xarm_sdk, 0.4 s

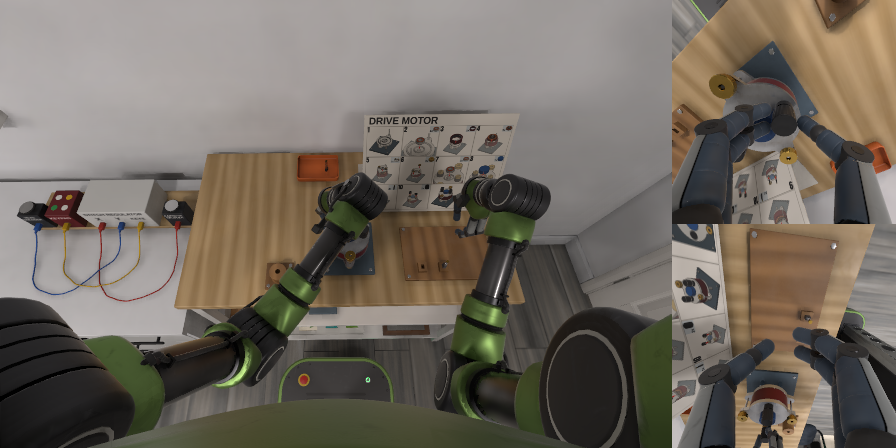R 478 -314 1041, 0 0 -100, -98 -22 0, 20, tips 0 -19 145, 12 18 146, -12 18 147. L 488 0 993, 0 0 -100, 64 77 0, 28, tips 0 23 145, 12 -22 147, -12 -22 146. Base. Head 0 62. Camera 98 -2 1755, 47 0 -88, 0 -100 0
right.set_servo_cartesian([477.5, -313.8, 1041.3, 179.8, 0.0, -77.5])
right.set_gripper_position(135)
right.move_thumb(0.0, -19.2, 145.2)
right.move_index(11.5, 17.9, 146.5)
right.move_middle(-11.5, 18.1, 146.9)
left.set_servo_cartesian([487.6, 0.0, 993.2, 180.0, -0.2, 140.5])
left.set_gripper_position(191)
left.move_thumb(0.0, 23.4, 145.3)
left.move_index(11.5, -22.1, 146.7)
left.move_middle(-11.5, -22.0, 146.5)
base.move(0.0, 0.0, 0.0)
head.move(0.0, 62.0)

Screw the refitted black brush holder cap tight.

right.set_servo_cartesian([477.4, -313.6, 1041.4, 179.8, 0.0, -77.5])
right.move_index(11.5, 17.4, 146.1)
right.move_middle(-11.5, 18.7, 146.9)
left.set_servo_cartesian([487.4, 0.2, 993.2, 180.0, -0.4, 140.6])
left.set_gripper_position(130)
left.move_thumb(0.0, 19.4, 145.3)
left.move_index(11.5, -17.1, 146.7)
left.move_middle(-11.5, -17.0, 146.5)
base.move(0.0, 0.1, 0.0)
